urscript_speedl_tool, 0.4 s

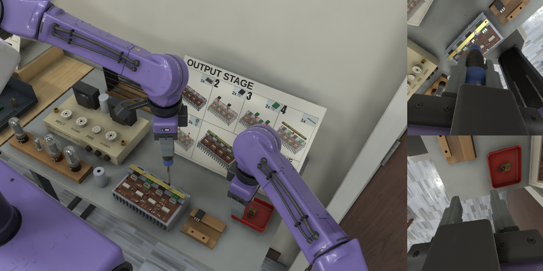R 122 735 422, 0 100 0, 54 0 84, 46. L -57 656 525, 0 100 -1, 6 -1 -100, 29. Base. Camera 1709, 3 76 65, 100 -4 0

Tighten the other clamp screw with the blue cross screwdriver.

speedl(in_tool([0.000, 0.000, 0.000, 0.00, 0.00, 0.00]), a=5) # right
rq_move(130) # right
speedl(in_tool([0.003, 0.004, 0.000, 0.00, 0.00, -2.22]), a=5) # left
rq_move(255) # left
set_base([0.000, 0.000, 0.000])
